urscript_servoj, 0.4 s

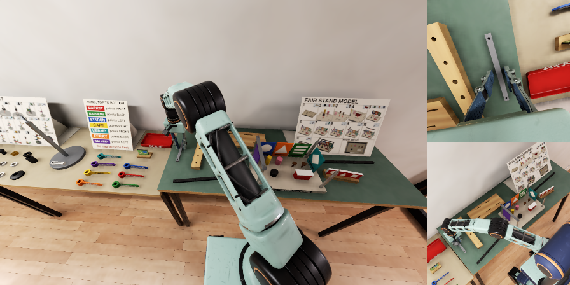R joints -39 52 -7 68 6 61 32, 541 361 27, 0 0 -100, 1 100 0, 30. Torso joints 280. Base. Camera 1 140 618, 70 4 -72, 6 -100 0
servoj([-0.6792, 0.9097, -0.1180, 1.1810, 0.1085, 1.0582, 0.5604])
rq_move(199)
set_torso([0.280])
set_base([0.000, 0.000, 0.0000])

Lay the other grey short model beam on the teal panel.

servoj([-0.6790, 0.9112, -0.1175, 1.1823, 0.1088, 1.0549, 0.5602])
rq_move(255)
